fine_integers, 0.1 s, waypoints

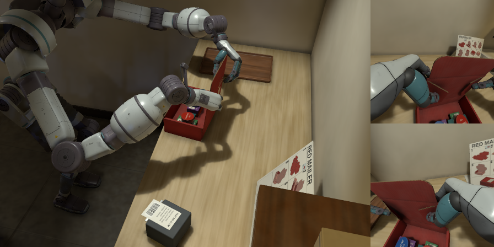R 820 -116 995, 1 70 -72, 99 -12 -10, 2, tips 21 35 153, 30 58 153, 7 58 153. L 841 62 995, -16 -68 -71, -99 12 10, 24, tips 21 -24 152, 30 -71 154, 6 -67 152. Base. Camera 969 -1324 1979, -15 72 -67, 97 23 2
81955,-11576,99524,-18914,-16041,-6632,242,2138,3518,15282,2951,5762,15301,684,5839,15303,84132,6156,99484,16543,-17982,5662,2431,2112,-2445,15224,2959,-7088,15377,642,-6743,15222,0,0,0

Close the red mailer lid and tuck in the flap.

81979,-11560,99442,-18915,-16047,-6644,0,2250,5710,14663,2857,4397,14635,692,5031,14803,84189,6094,99463,16556,-17971,5661,7169,2220,1,15192,2956,-9715,15470,540,-9592,15432,23,0,-1
